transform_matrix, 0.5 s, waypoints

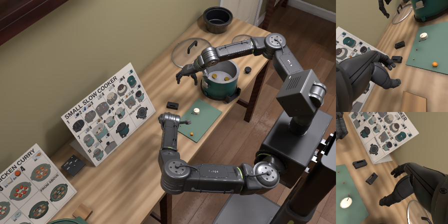R 607 -127 169, -1 0 -100, 91 42 -1, 72, tips 13 -3 104, 20 82 105, 5 81 105, -8 34 55, -18 33 50. L 546 105 110, -5 -4 -100, -78 63 2, 34, tips 13 -16 104, 20 -62 106, 6 -63 105, -8 -34 55, -18 -33 50. Base. Camera 29 824 1399, 36 -49 -80, -81 -59 0
right matrix: -0.420 0.907 -0.009 0.607 0.907 0.420 0.000 -0.127 0.004 -0.008 -1.000 0.169; gripper: 0.072; thumb: 0.013 -0.003 0.104; index: 0.020 0.082 0.105; middle: 0.005 0.081 0.105; ring: -0.008 0.034 0.055; little: -0.018 0.033 0.050
left matrix: -0.627 -0.777 -0.052 0.546 -0.777 0.629 -0.036 0.105 0.060 0.018 -0.998 0.110; gripper: 0.034; thumb: 0.013 -0.016 0.104; index: 0.020 -0.062 0.106; middle: 0.006 -0.063 0.105; ring: -0.008 -0.034 0.055; little: -0.018 -0.033 0.050
base: 0.000 0.000 0.000

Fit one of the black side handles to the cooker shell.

right matrix: -0.374 0.927 -0.001 0.641 0.927 0.374 0.003 -0.077 0.003 0.000 -1.000 0.045; middle: 0.005 0.082 0.105; ring: -0.009 0.034 0.055
left matrix: -0.627 -0.777 -0.052 0.546 -0.777 0.629 -0.036 0.105 0.061 0.018 -0.998 0.110; gripper: 0.033; thumb: 0.012 -0.016 0.104; index: 0.020 -0.061 0.105; little: -0.017 -0.033 0.049
